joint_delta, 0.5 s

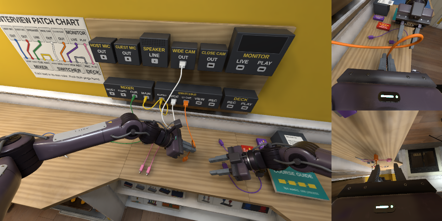R joints 97 86 -131 117 -24 30 42, 381 -201 102, 14 81 -57, -98 18 0, 40. L joints 66 30 -88 97 -35 6 58, 450 -128 124, -1 -82 -58, -100 1 0, 3. Torso joints 741. Base. Head -2 44. Camera 137 -5 655, 72 -3 -70, -4 -100 0

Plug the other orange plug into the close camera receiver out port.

R501501501501498500500500 L533541511577458535510498 B500500500
